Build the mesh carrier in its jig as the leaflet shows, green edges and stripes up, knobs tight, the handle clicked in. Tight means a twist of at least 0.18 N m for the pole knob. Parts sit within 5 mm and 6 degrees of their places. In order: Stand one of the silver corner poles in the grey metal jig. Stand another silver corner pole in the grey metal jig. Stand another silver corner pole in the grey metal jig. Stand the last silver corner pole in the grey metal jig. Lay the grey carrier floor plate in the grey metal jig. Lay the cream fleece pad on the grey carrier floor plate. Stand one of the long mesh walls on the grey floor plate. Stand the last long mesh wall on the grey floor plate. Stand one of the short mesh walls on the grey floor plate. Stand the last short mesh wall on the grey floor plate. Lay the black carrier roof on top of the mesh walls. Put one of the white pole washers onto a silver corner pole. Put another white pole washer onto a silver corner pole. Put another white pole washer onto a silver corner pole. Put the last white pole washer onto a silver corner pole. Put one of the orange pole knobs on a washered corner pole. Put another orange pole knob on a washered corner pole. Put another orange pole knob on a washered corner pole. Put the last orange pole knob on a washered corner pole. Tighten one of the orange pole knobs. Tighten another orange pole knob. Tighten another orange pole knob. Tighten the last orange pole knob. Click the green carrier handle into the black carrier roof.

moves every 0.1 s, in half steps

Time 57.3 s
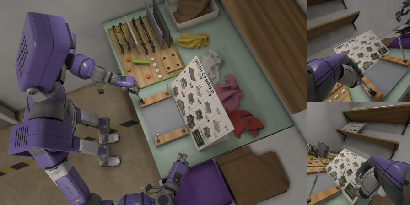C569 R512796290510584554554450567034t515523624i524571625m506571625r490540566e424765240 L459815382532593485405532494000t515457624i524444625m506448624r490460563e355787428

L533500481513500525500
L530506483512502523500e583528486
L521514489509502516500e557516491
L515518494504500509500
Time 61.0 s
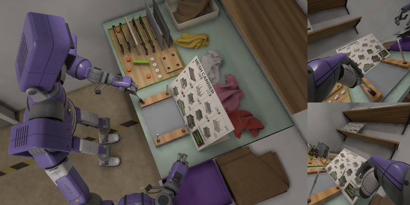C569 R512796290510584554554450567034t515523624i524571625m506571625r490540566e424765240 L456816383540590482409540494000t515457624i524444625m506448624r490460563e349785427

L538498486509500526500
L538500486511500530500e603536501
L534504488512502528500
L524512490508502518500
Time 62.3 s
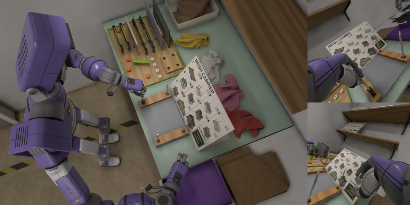C569 R512796290510584554555450567034t515523624i524571625m506571625r490540566e424765240 L465815380517598490402517497000t515457624i524444625m506448624r490460563e374794426

L482482508493500483500
L476494510490500478500
L472498512489500474500
L472500510490500476500
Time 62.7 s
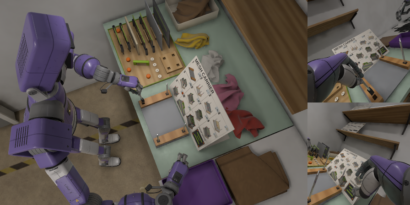C569 R512796290510584554554450567034t515523624i524571625m506571625r490540566e424765240 L461812381532593484405531495000t515457624i524444625m506448624r490460563e361789429

L477500508491500480500
L485502506494500485500
L491506504
L496506502501500497500
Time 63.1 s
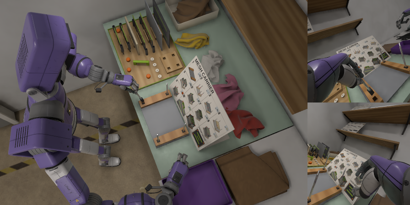C569 R512796290510584554554450567034t515523624i524571625m506571625r490540566e424765240 L458812382542588479409541493000t515457624i524444625m506448624r490460563e350785429

hold
hold
hold
L504516500497502499500
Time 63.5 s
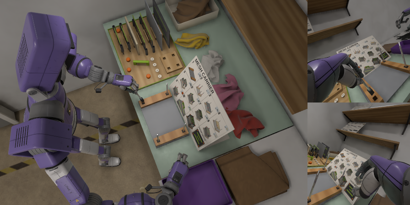C569 R512796290510584554554450567034t515523624i524571625m506571625r490540566e424765240 L458813383542588480409542494000t515457624i524444625m506448624r490460563e350785429

L508528499497506499500
L508524499
L504512498498502501500
L500506500
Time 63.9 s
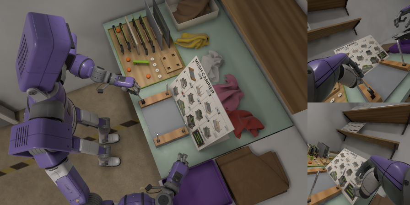C569 R512796290510584554555450567034t515523624i524571625m506571625r490540566e424765240 L459817382542588477409542496000t515457624i524444625m506448624r490460563e351785429

L500504500
L500504500
hold
hold
hold
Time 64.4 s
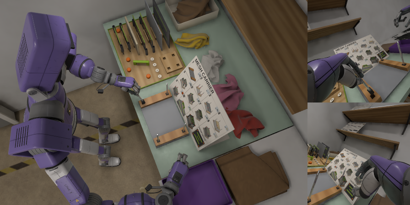C569 R512796290510584554555450567034t515523624i524571625m506571625r490540566e424765240 L459818382542588477409542496000t515457624i524444625m506448624r490460563e351785429

L500506500500502500500
L498510501
L499510503
L496506502
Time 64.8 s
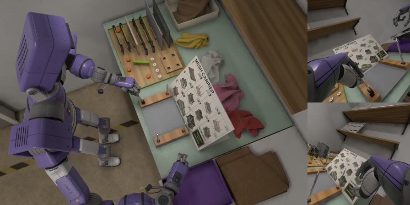C569 R512796290510584554555450567034t515523624i524571625m506571625r490540566e424765240 L459820383541588477409542496000t515457624i524444625m506448624r490460563e351785429

L493504503
L491502504
L491500504
L493500503
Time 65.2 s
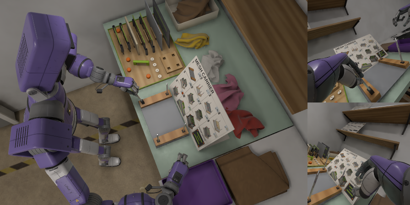C569 R512796290510584554554450567034t515523624i524571625m506571625r490540566e424765240 L457820383541588477409542496000t515457624i524444625m506448624r490460563e349784429

L497502499502502504500e507496510
L507502495503500507500e526504515
L524502490509500516500e558520514
L535500485514500527500
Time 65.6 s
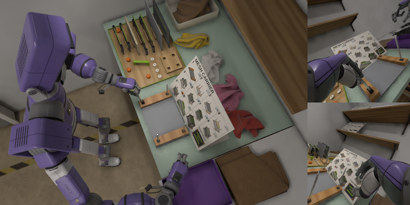C569 R512796290510584554555450567034t515523624i524571625m506571625r490540566e424765240 L459821382534592481406534498000t515457624i524444625m506448624r490460563e355785432

L535500485513500529500
L529506487512500528500
L520514491508500518500
L512516493504500509500
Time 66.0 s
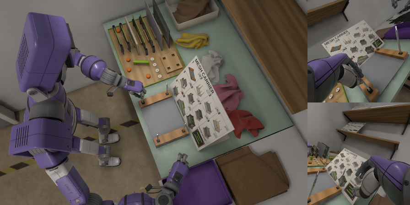C569 R512796290510584554555450567034t515523624i524571625m506571625r490540566e424765240 L464823380517598488402517500000t515457624i524444625m506448624r490460563e371791430

L505512496
hold
L500500500500500500500
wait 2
Lt500503500i500499500m501496501
L501498502t500511501i500493500m501490501r500500502
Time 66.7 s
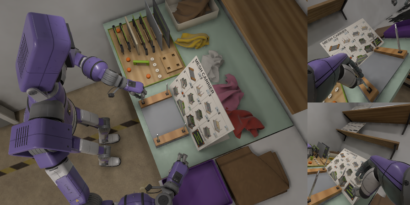C569 R512796290510584554555450567034t515523624i524571625m506571625r490540566e424765240 L465824379516598489401517500000t515458624i524443626m506447624r490460563e372792429

Lt500516501i500490500m500485501r500500503
L500496500i499490500m500486501
L500494500t500508500m500491501
L500486500i500498500m500497500
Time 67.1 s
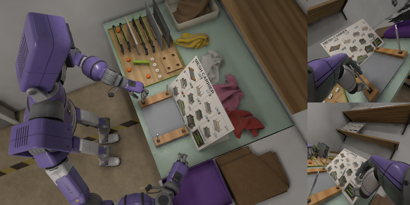C569 R512796290510584554555450567034t515523624i524571625m506571625r490540566e424765240 L465823379516598489401517500026t515473625i523432626m506432626r490460566e373792429

L500468500
L498450501t500502500i500499500
L499438513503500501500t500502500m500499500
L505438531503498503500t500502500
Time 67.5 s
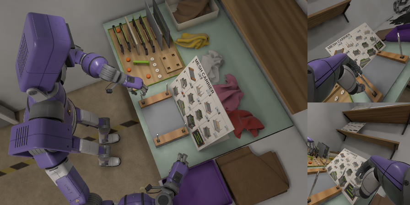C569 R512796290510584554554450567034t515523624i524571625m506571625r490540566e424765240 L465813381516598489401517500028t515474625i524432626m506432625r490460566e376791431

L510458559506494504500
L515478585509492505500e512466554
L516488598511490506500e506458559
L517492599511490506500
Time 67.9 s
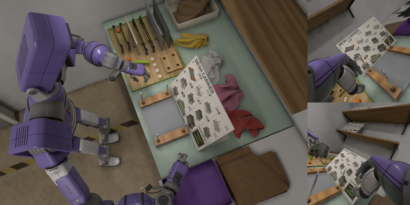C569 R512796290510584554554450567034t515523624i524571625m506571625r490540566e424765240 L468806400513599497401513495030t515475625i523431626m506431625r490460566e379785441

L518494601511490506500
L515494600511490506500
L513494601511490506500
L514494603511490506500
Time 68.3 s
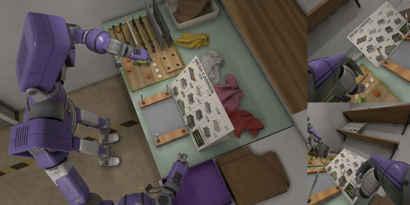C569 R512796290510584554555450567034t515523624i524571625m506571625r490540566e424765240 L471805423508600506401509488030t515475625i523431626m506431625r490460566e378776451

L517492604511490506500
L518492601511490506500
L516492602511488506500
L514492598511490504500
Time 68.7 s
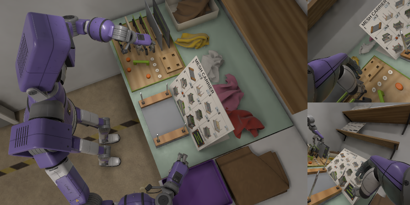C569 R512796290510584554555450567034t515523624i524571625m506571625r490540566e424765240 L474804445503599514402505481030t515475625i523431626m506431625r490460566e378768457

L517490599511490504500
L518492601511490506500
L518492601511490506500
L519492605511490506500
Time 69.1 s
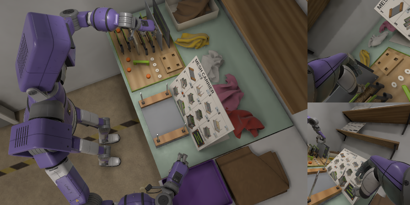C569 R512796290510584554555450567034t515523624i524571625m506571625r490540566e424765240 L478802468497598521403503474030t515475625i523431626m506431625r490460566e381762461

L518492603511490506500
L518494601513490505500
L518494601512490503500
L516492598511490504500
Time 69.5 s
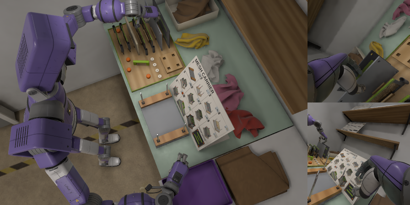C569 R512796290510584554555450567034t515523624i524571625m506571625r490540566e424765240 L481800490491595529406501467030t515475625i523431626m506431625r490460566e387758463

L513492580509492505500
L510494552508496503500
L504498524504498500500
hold
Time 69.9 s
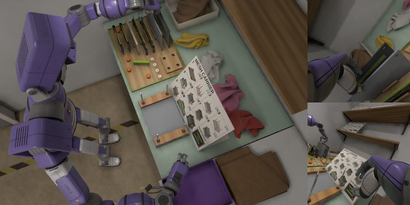C569 R512796290510584554555450567034t515523624i524571625m506571625r490540566e424765240 L482799500488594532407500464030t515475625i523431626m506431625r490460566e392757463

hold
hold
L500516500t500494500i500506500m500505500
L500534500
L502546499t500494500i500506500m500505500
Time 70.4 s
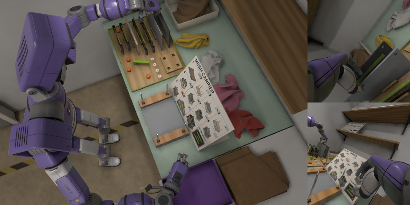C569 R512796290510584554555450567034t515523624i524571625m506571625r490540566e424765240 L482803500488594532407501464022t515472625i524435626m506434625r490460566e392759462

L502550499t501495499i500503499m500503499
L502546499t502484495i499508497m500508497r500500498
L500532500t500496499i500503499m500502499r501500500
L501516502t501486495i499508498m500507497r500500498
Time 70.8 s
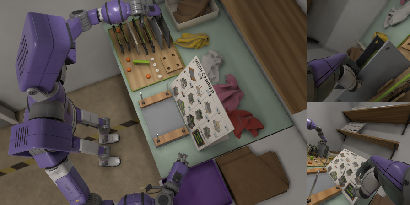C569 R512796290510584554555450567034t515523624i524571625m506571625r490540566e424765240 L483812500488594532407501464004t516460622i523442624m506441623r490460565e393762460

L501508502t503477489i498513496m499511495r500500497
Lt505466480i497519492m499517491
Lr500500497
Lt505468481i497519491m499516492r500500497
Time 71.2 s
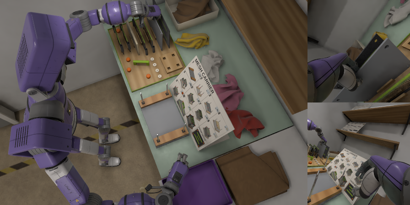C569 R512796290510584554554450567034t515523624i524571625m506571625r490540566e424765240 L483813500489594532407501464000t517457621i524444624m508443622r490460562e393763460

L499502498
Li497520491r500499497
Li503520491r500499497
L501496502
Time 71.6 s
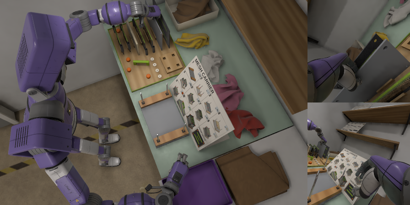C569 R512796290510584554554450567034t515523624i524571625m506571625r490540566e424765240 L483813500489594532407501464000t514458621i522445624m501444622r490459558e393763460

L500490500
L500468500t506467480i497518491r500499499
L501444497
L501428493503500501500
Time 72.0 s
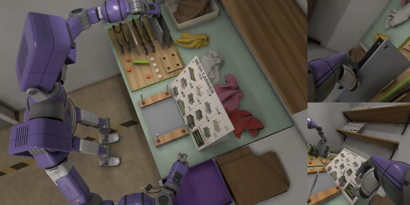C569 R512796290510584554554450567034t515523624i524571625m506571625r490540566e424765240 L483806500489594532407501464000t516459622i525445624m501445622r490458556e393760461

L499424483503502503500
L503414466506508504500
L508408449511512504500
L511410441513512505500
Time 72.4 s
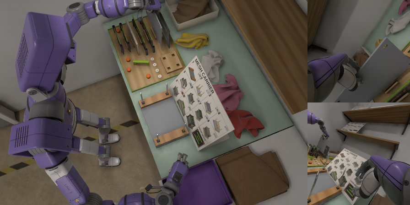C569 R512796290510584554554450567034t515523624i524571625m506571625r490540566e424765240 L484788493489592538405501470000t517459622i526445624m501445622r490458556e393754464

L512414438514514507500t503466480i493519491m504515492r500499499
L514424426517520510500
L515440413524526509500
L518462401529532511500t502467480i494520489
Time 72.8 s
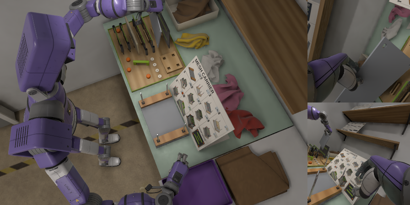C569 R512796290510584554555450567034t515523624i524571625m506571625r490540566e424765240 L487771478490585552401499484000t517458622i525445625m503444623r490457555e398751465

L518484394535538515500
L517502399535538515500
L518512401535540515500
L518516401537540515500
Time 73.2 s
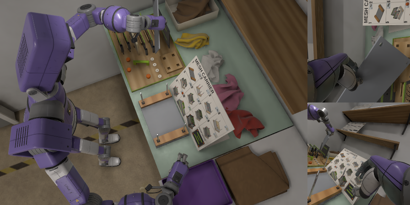C569 R512796290510584554555450567034t515523624i524571625m506571625r490540566e424765240 L491770457500567574401488511000t516458621i522444624m503445623r490457555e407755460

L516516401537540515500
L513514405535538515500
L513516403537540515500t502468481
L510518406537540515500
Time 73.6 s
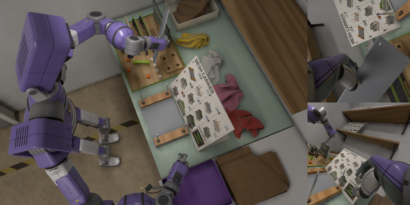C569 R512796290510584554555450567034t515523624i524571625m506571625r490540566e424765240 L495772436519545587410471534000t516458621i522444624m503445623r490457555e416760453

L506520413537538515500
L501522417537538515500
L499524422534540514500
L498524425535540515500e522506480
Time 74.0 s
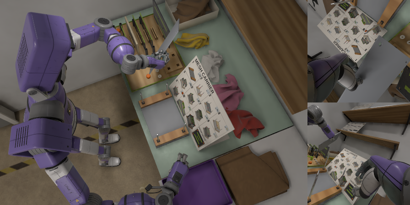C569 R512796290510584554555450567034t515523624i524571625m506571625r490540566e424765240 L497776417541523588427451547000t516458621i522444624m503445623r490457555e422764447

L497522427537538515500t501469482i497522489m501516491e525504478
L496524430536538513500e521506478
L494526431535540515500m500515491
L493526429535540515500m497512493
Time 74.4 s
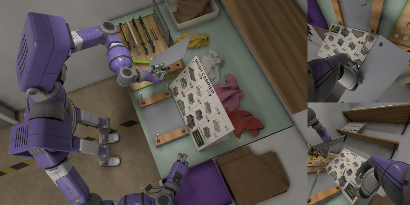C569 R512796290510584554555450567034t515523624i524571625m506571625r490540566e424765240 L497781401564506576448430550000t516458622i523445624m509445623r490457555e427765442

L493526429537540515500t501468481m496510494
L491526428539540514500
L486526428539538514500i496520489m499515491
L478530424538538512500
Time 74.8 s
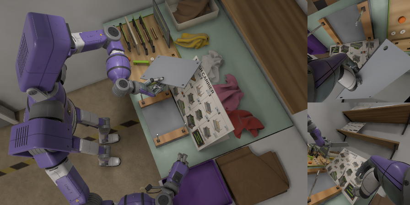C569 R512796290510584554555450567034t515523624i524571625m506571625r490540566e424765240 L495786384584496554470413539000t514458622i523445624m506444623r490457555e432767436

L474532424537538510500
L465534424539536509500
L457536421541536509500t504468481i497519490m498514492e523510453
L451540423540536507500e522510449
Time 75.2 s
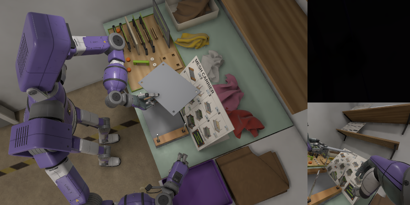C569 R512796290510584554555450567034t515523624i524571625m506571625r490540566e424765240 L488794366596490526485403518000t514458622i522445624m507444623r490457555e436770427

L450540430537534506500
L456536438531528506500m500515491
L470524456521518504500
L485514476512510502500
